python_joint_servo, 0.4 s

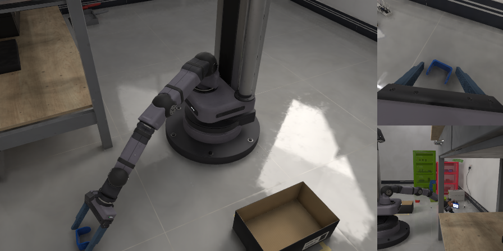R joints -31 90 33 -35 21 47, 727 337 30, 65 15 -75, 23 -97 0, 104. Torso joints 86. Camera 635 1026 1073, -33 -68 -66, -90 44 0
arm.servo_j([-0.543, 1.568, 0.569, -0.618, 0.362, 0.823])
arm.gripper.move(0.104)
torso.move(0.086)

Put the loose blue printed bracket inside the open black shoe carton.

arm.servo_j([-0.542, 1.568, 0.574, -0.626, 0.353, 0.833])
arm.gripper.move(0.044)
